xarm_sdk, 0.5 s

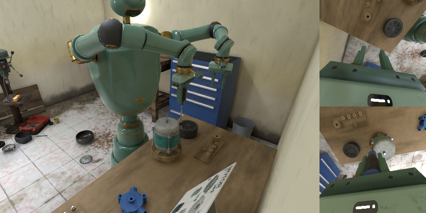R 407 71 311, 1 0 -100, 31 -95 1, 29. L 391 337 312, 0 0 -100, -86 -50 0, 40. Base. Camera 971 -456 676, -72 52 -47, 58 82 1
right.set_servo_cartesian([406.5, 71.1, 311.4, 179.6, -0.4, 17.9])
right.set_gripper_position(223)
left.set_servo_cartesian([390.5, 336.7, 311.9, -179.8, 0.2, -59.7])
left.set_gripper_position(306)
base.move(0.0, 0.0, 0.0)

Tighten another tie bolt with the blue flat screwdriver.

right.set_servo_cartesian([408.7, 77.4, 306.8, 180.1, 0.0, -48.3])
right.set_gripper_position(146)
left.set_servo_cartesian([391.3, 337.2, 311.6, -179.9, 0.1, -59.7])
